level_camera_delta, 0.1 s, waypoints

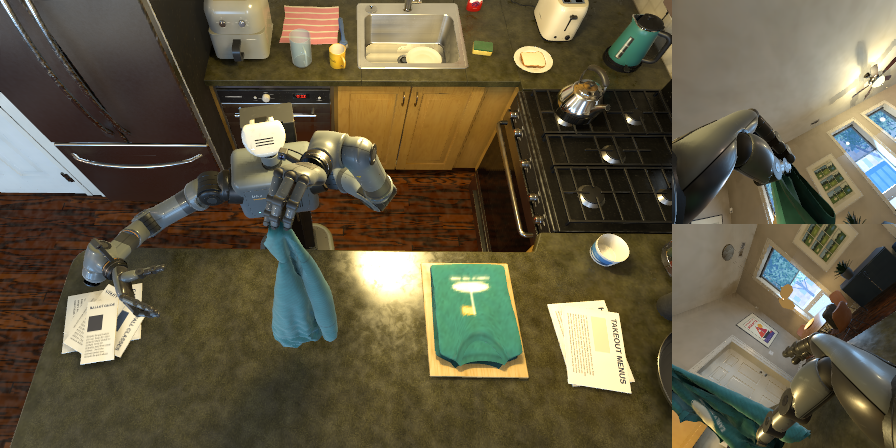R -495 1037 340, 100 -3 -2, -2 -1 -100, 96, tips 17 -13 122, 29 106 123, 6 107 125, -18 107 121. L -118 626 330, -36 25 -90, 10 97 23, 0, tips 12 -40 122, 24 -47 124, 6 -58 125, -13 -48 119. Base. Camera 1459, -1 89 46, 100 1 0

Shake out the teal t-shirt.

R500499500 L499500500501500500500t511464479i498523487m500512494r500500500
